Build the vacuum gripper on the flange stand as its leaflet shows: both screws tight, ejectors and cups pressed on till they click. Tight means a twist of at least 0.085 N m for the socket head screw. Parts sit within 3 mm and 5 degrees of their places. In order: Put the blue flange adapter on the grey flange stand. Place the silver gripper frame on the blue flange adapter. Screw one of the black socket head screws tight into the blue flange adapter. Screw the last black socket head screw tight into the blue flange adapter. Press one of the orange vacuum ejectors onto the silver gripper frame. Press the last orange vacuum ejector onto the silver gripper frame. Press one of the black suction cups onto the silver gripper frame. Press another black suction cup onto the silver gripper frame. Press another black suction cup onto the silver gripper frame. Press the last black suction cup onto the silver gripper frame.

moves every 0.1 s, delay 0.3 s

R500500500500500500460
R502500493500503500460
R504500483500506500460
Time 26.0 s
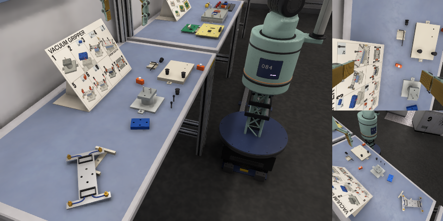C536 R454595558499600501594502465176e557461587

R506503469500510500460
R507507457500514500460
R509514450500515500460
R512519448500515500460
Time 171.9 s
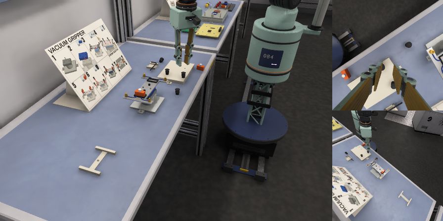C536 R523635544500600498414499449033e586460590

R534517544502482498500
R530520539502482498500
R521520528502485498500
R510519513502491498500
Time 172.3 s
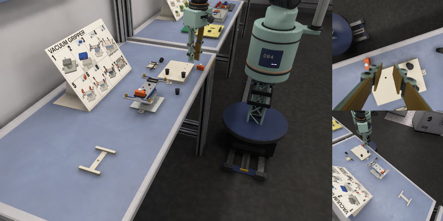C536 R539640565500600499430499429033e590454598

R502514503502495498500
R500507500
hold
hold
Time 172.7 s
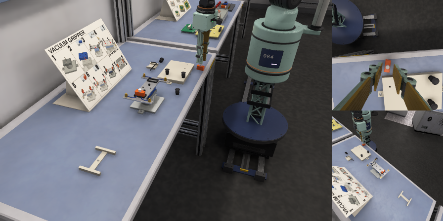C536 R548648577501600500448500415033e587455601

hold
R500507499500500501500
R500514498
R499516498
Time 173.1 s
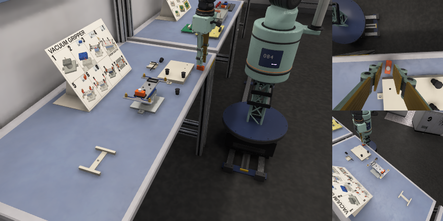C536 R548650577502600501449502414033e586457600

R498513499
R499508499499501501500
R500504500
hold
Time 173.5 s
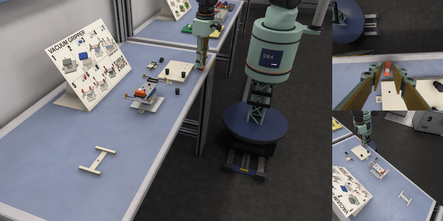C536 R548655577502600501449502414033e582460597

hold
hold
R500500500500499500467
hold
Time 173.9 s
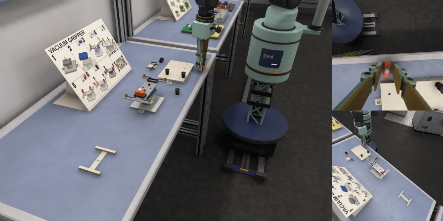C536 R548657577501600500448501414033e581461596

hold
hold
hold
hold
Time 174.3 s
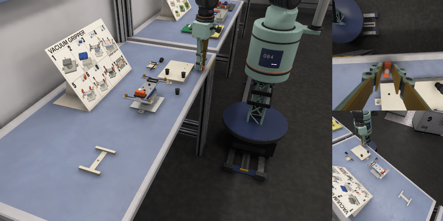C536 R548657577501600500449501414023e581461596

R500499500
R500493500
R500486500
R500481500
R499482500
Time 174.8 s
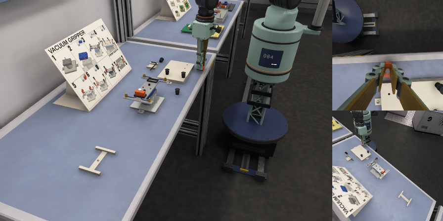C536 R548657577501600500449501414017e581461596

R499489500
hold
hold
hold
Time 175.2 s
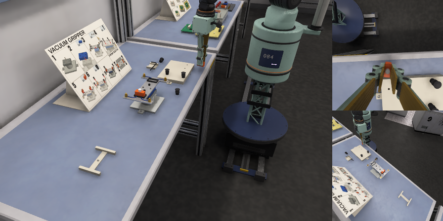C536 R548650577500600500449500414017e586456599

R493497492
R483493481500499500500
R473489470501498499500
R467487463500497500500
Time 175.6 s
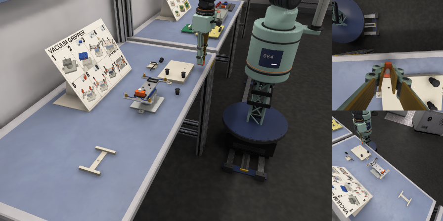C536 R548649577501600500449501414017e587456600

R463484458499497501500
R462483457499497501500
R461482457499497501500
R461483456498497501500
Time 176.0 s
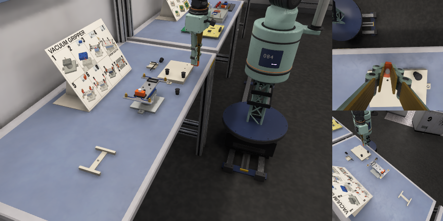C536 R537645565502600502452502413017e586458596

R461483456498497502500
R459486456498497502500
R459488456498497502500
R458491456498497502500
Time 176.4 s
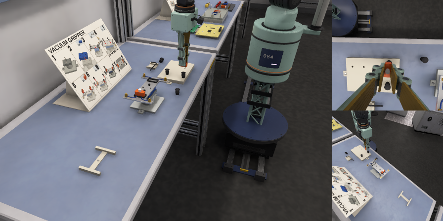C536 R520637546503600502456503410017e582464589

R458493456498497502500
R459494459498497502500
R465498466498497502500
R473504474498497502500
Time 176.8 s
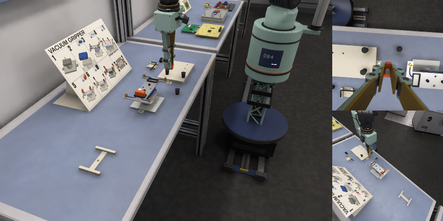C536 R502631527503600502460503408017e576474581

R484512485
R494515494
R499510499
R500503501
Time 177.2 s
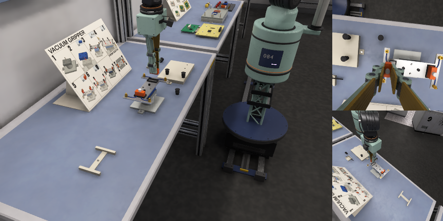C536 R486629513503600503464503407017e567487573

hold
hold
R501500499500499500500
R503500498
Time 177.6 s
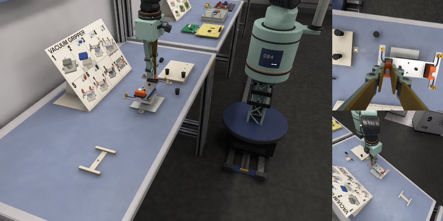C536 R485634511501600501464501407017e566489572

R503501498
R501503499
R500505500499500500500
R501506500
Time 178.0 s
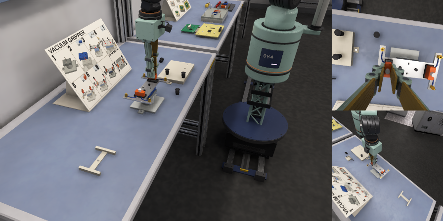C536 R485633511501600501465501406017e567489572

R501506500
R501506500
R501506500
R500506500
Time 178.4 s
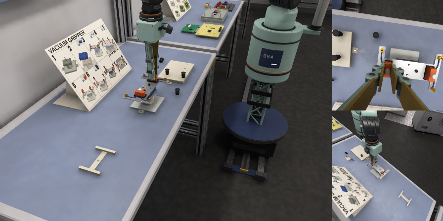C536 R486635511501600500465500406017e566489572

R501506500
hold
R501504500
R501503500
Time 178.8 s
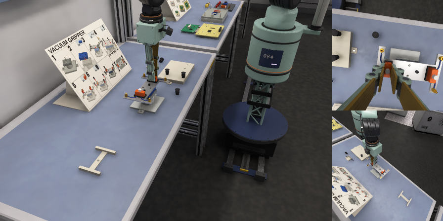C536 R486637510501600500465500406017e566490571

hold
R500502500
hold
hold
R501502500500500500514
R501502500500500500511
hold
R500502500
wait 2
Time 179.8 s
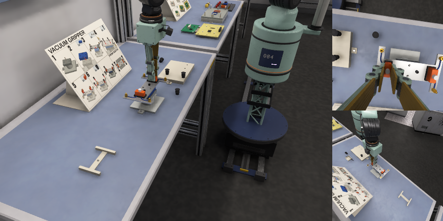C536 R486637510501600500465501406019e566490571

R500494500
R501484501
R504476502
R507476501
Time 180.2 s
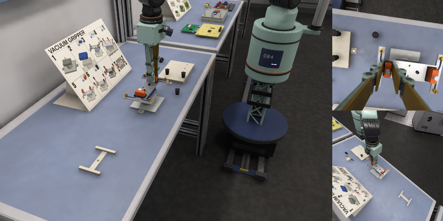C536 R486637510501600500465500406028e566490571

R514480502500500500509
R527483505
R539490508501500499500
R545503508
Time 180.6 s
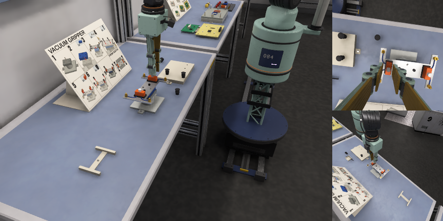C536 R488628511500600500465500406028e569485573

R542520506
R535536505
R523545503
R513548502
